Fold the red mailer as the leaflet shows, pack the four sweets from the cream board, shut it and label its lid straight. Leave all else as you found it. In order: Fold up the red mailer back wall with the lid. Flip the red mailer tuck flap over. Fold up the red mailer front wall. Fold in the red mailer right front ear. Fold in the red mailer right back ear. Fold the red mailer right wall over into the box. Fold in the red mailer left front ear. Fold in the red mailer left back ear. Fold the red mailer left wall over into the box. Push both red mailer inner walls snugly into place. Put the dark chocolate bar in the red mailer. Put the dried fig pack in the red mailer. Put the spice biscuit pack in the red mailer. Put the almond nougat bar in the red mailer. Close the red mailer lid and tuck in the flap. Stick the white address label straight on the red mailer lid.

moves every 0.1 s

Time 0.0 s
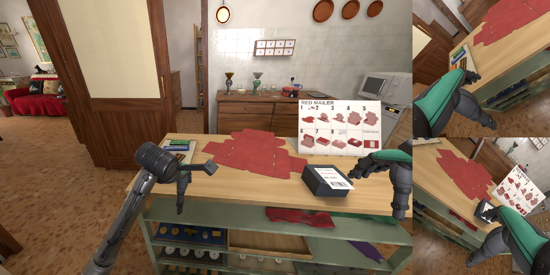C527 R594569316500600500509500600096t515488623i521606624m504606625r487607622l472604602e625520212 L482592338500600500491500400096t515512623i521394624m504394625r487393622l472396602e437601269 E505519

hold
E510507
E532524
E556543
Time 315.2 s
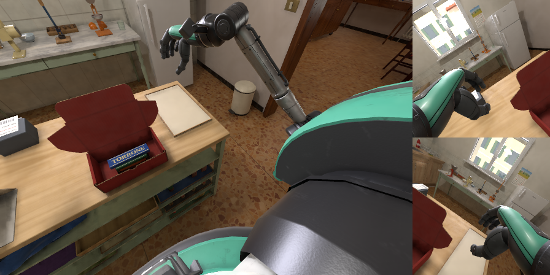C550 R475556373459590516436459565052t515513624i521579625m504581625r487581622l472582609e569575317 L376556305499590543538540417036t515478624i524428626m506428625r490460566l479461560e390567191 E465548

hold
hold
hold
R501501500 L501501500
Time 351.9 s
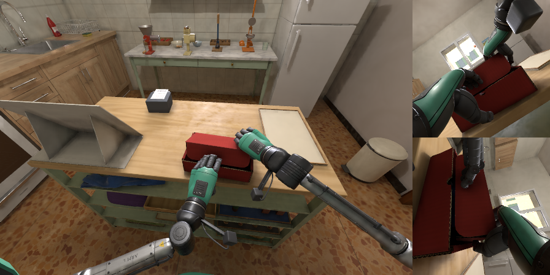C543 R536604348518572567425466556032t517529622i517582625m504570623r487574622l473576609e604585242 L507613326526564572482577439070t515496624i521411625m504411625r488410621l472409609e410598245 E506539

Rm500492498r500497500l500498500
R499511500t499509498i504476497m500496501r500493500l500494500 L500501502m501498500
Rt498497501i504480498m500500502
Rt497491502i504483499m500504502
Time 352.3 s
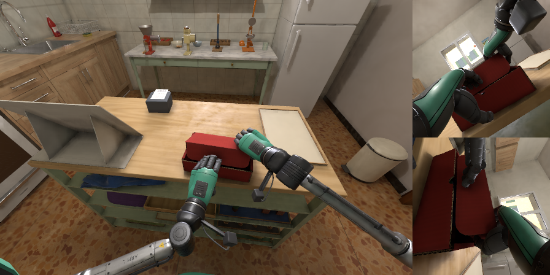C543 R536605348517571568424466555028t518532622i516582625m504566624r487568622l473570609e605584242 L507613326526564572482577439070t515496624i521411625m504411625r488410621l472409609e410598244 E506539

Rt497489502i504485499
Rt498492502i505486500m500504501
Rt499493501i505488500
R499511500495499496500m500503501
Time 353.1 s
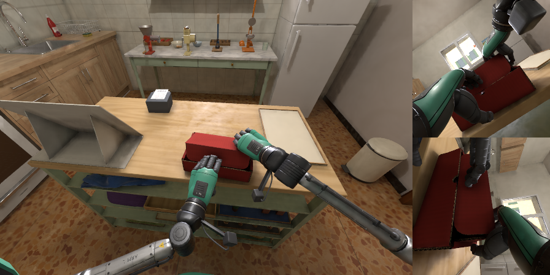C543 R536605348521570568421472554048t516514624i516583625m504572625r487567622l473570609e605584244 L507613326526564572482577438069t515496624i521411625m504412625r488410621l472409609e410598245 E506539

R497513500494498494500
R498512500494499495500 Lm500496501
Lm499498500
Ri502501500m500507500r500512500l500512500
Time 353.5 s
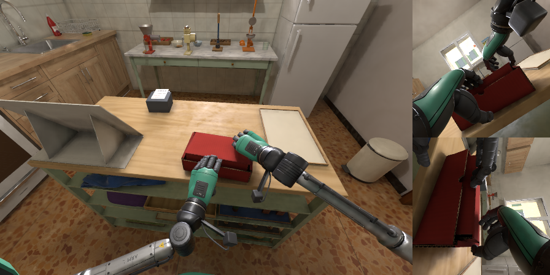C543 R535607348523571566419476554047t514514624i519578626m504572625r487568622l473570609e605583245 L507613326526564572482577438070t515496624i521411625m504411625r488410621l472409609e410598244 E506539

Lm499497500
L500500501
L499500497m500497501
Rr500501500 L498499494499501500500
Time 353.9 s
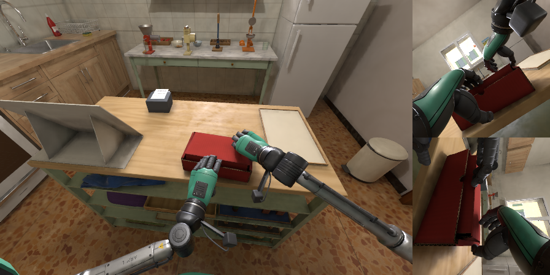C543 R535607347523572566419477554050t514514624i519580626m504579625r487579622l473582609e605583245 L507613325526564572482577438070t515496624i521411625m503409625r488410621l472409609e410598244 E506539

L498496493498502500500m501500500
L498492495498504500500m501502499
L498488501496507500500
L499485507495509499500m500501500
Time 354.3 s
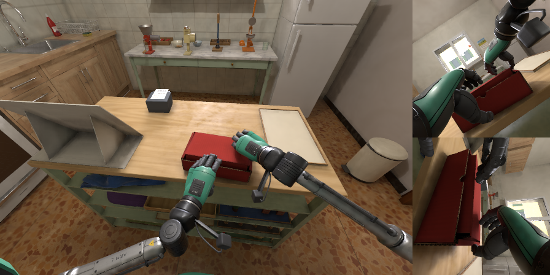C543 R535607347524572566419477554050t514514624i520580626m504579625r487580622l473582609e605583246 L506609324532567567477574436070t515496624i521411625m504410625r488410621l472409609e406595245 E506539

L501486514495509499500
L502490518495508500500
L503496521
L504503521e505499516
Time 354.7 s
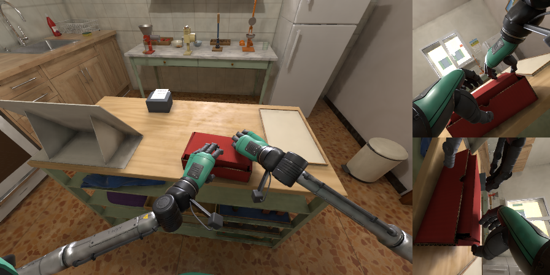C543 R535607347524572566419477554050t514514624i520580626m504579625r487580622l473582609e605583245 L507606331537571560472571435070t515496624i521411625m504410625r488410621l472409609e403592252 E506539

L504508514e505501508
L501511505
L500508500
L500504499
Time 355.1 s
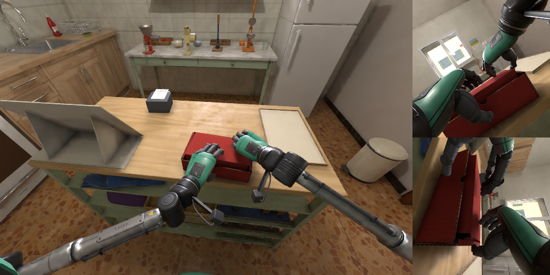C543 R535607347524572566419477554050t514514624i520580626m504579625r487580622l473582609e605583246 L508609333538570560472571435070t515496624i521411625m504410625r488410621l472409609e405592254 E506539

hold
hold
R502499500 L500503500
R504494499 L499506499
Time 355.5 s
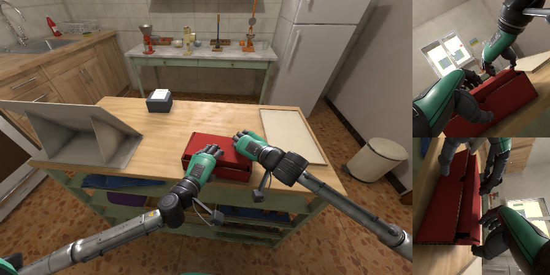C543 R536607347524572565419478554050t514514624i521580626m504579625r487580622l473582609e605582245 L508610333538570560472571435070t515496624i521411625m504410625r488410621l472409609e405593253 E506539

R506489498 L499507499
R509485496 L499506498
R515483493 L500505498
R497504501 L500499500
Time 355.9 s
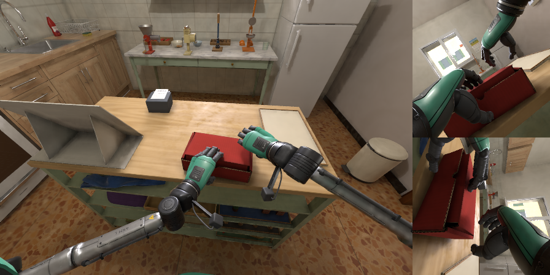C543 R540601346524572565419478554049t515514624i521579626m504579625r487580622l473582609e609578244 L508612332538570560472571435071t515496624i521410625m504409625r488410621l472409609e405593252 E506539

Lm500502500
hold
hold
hold
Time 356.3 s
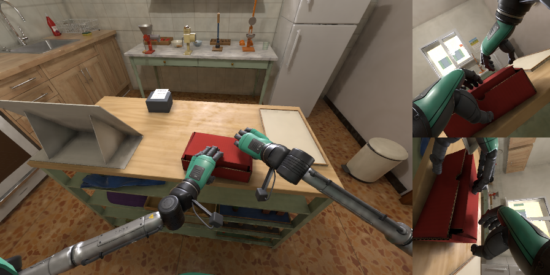C543 R537604347524572565419478554049t515514624i521579626m504579625r487580622l473582609e607581245 L508612332538570560472571435070t515496624i521411625m504411625r488410621l472409609e405593252 E506539

R522483489 L501505499
R541468480501500501500 L500510498500501500500
R537471479 L500510498
R522482486 L500507498
